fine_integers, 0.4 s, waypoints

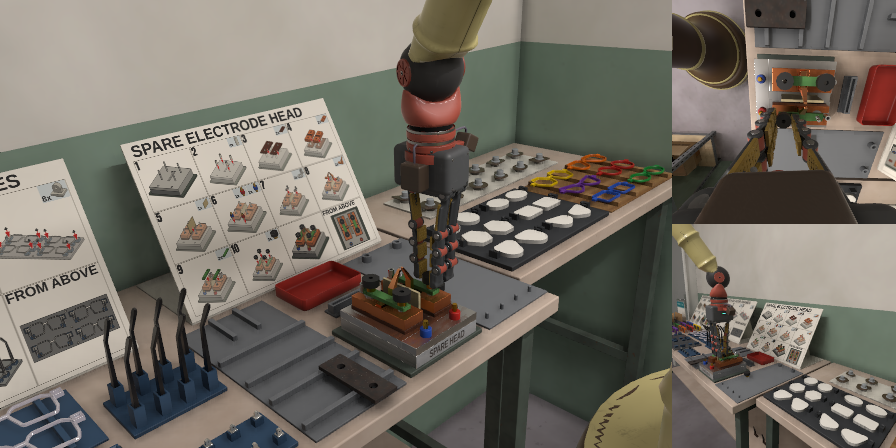R 572 53 925, 0 0 -100, 87 50 0, 23. Base. Camera -192 401 1342, 89 -25 -38, -29 -96 -5
57163,5308,92546,-15723,-27183,74,2291,0,0,0

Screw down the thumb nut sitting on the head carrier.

57162,5287,92578,-26260,-17204,87,1309,65,-55,0
